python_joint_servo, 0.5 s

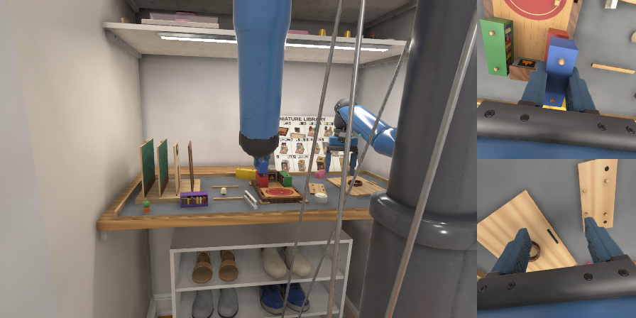R joints -4 5 108 0 -113 26, 451 -191 92, -1 0 -100, 37 93 0, 75. L joints -16 16 97 -1 -113 15, 502 96 110, -1 1 -100, 2 100 1, 29. Torso joints 800. Base. Camera -384 322 328, 96 -15 -22, -15 -99 2
right.servo_j([-0.067, 0.081, 1.892, -0.002, -1.980, 0.448])
right.gripper.move(0.075)
left.servo_j([-0.281, 0.273, 1.695, -0.010, -1.977, 0.260])
left.gripper.move(0.029)
torso.move(0.800)
base.move(0.000, 0.000, 0.000)

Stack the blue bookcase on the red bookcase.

left.servo_j([-0.291, 0.271, 1.687, -0.008, -1.966, 0.272])
left.gripper.move(0.025)
